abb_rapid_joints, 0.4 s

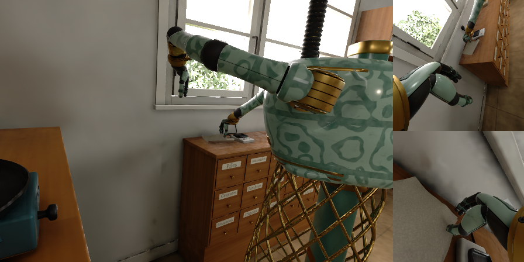R joints 18 88 121 64 32 23 -85, 310 -636 785, 12 -20 -97, 49 -84 24, 35, tips 12 15 104, 18 63 105, 4 63 105. L joints 106 -7 101 41 114 77 146, 432 -104 1035, 0 1 -100, -9 100 1, 46, tips 13 -9 105, 17 -69 105, 3 -69 105. Torso joints 645. Camera 217 682 1088, 19 -96 -22, -98 -21 7
T_ROB_R: MoveAbsJ [18.1,87.6,120.8,63.8,31.5,22.7,-84.5], vmax, fine, tool0;
T_ROB_R: g_MoveTo 34.7;
T_ROB_R: Set_thumb [12.4,15.5,104.4];
T_ROB_R: Set_index [18.0,62.7,104.9];
T_ROB_R: Set_middle [3.7,62.8,105.3];
T_ROB_L: MoveAbsJ [105.8,-6.7,101.0,41.3,114.3,76.8,146.0], vmax, fine, tool0;
T_ROB_L: g_MoveTo 46.5;
T_ROB_L: Set_thumb [12.8,-9.5,105.0];
T_ROB_L: Set_index [17.4,-68.5,105.3];
T_ROB_L: Set_middle [3.4,-68.5,105.0];
Set_torso [645.2];

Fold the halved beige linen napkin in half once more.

T_ROB_R: MoveAbsJ [20.0,86.7,121.0,60.9,36.2,21.9,-91.1], vmax, fine, tool0;
T_ROB_R: g_MoveTo 34.6;
T_ROB_R: Set_thumb [12.6,15.4,104.4];
T_ROB_R: Set_index [18.0,62.8,104.9];
T_ROB_R: Set_middle [3.8,62.8,104.7];
T_ROB_L: MoveAbsJ [105.8,-6.7,101.0,41.4,114.3,76.8,146.0], vmax, fine, tool0;
T_ROB_L: g_MoveTo 46.3;
T_ROB_L: Set_thumb [13.0,-9.6,105.0];
T_ROB_L: Set_index [17.4,-68.4,105.3];
T_ROB_L: Set_middle [3.4,-69.4,105.5];
